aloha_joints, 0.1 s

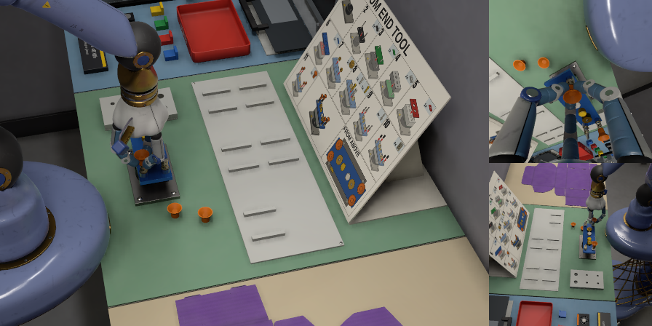R joints -12 -5 -4 141 7 45 -113, 309 57 119, -3 8 -100, -45 89 9, 9, tips 0 -11 146, 12 7 146, -11 7 146. Torso joints 539. Base. Camera 162 -987 1092, 22 69 -69, 95 -31 0
[-0.213, -0.082, -0.069, 2.458, 0.114, 0.789, -1.972, 0.07, 0.000, -0.011, 0.146, 0.012, 0.007, 0.146, -0.011, 0.007, 0.146, 0.539, 0.000, 0.000, 0.000]

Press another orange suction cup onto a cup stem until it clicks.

[-0.213, -0.090, -0.069, 2.452, 0.112, 0.803, -1.968, 0.00, 0.000, -0.004, 0.143, 0.002, 0.001, 0.141, -0.002, 0.002, 0.142, 0.539, 0.000, 0.000, 0.000]
